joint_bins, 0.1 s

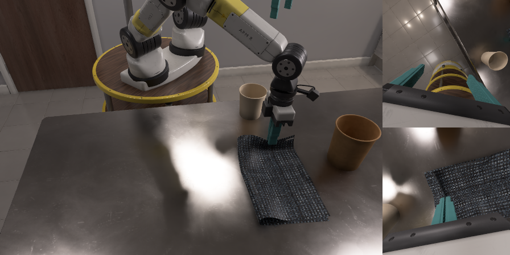R joints 15 41 17 81 -24 61 -32, 680 -224 953, 0 0 -100, 66 -75 0, 2. L joints -19 3 -12 98 -9 80 8, 489 161 1195, 0 0 -100, 0 -100 0, 110. Camera 892 -911 1577, -46 61 -65, 80 60 -1

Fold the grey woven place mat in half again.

127 127 128 134 128 124 131 13 128 128 128 128 128 128 128 255
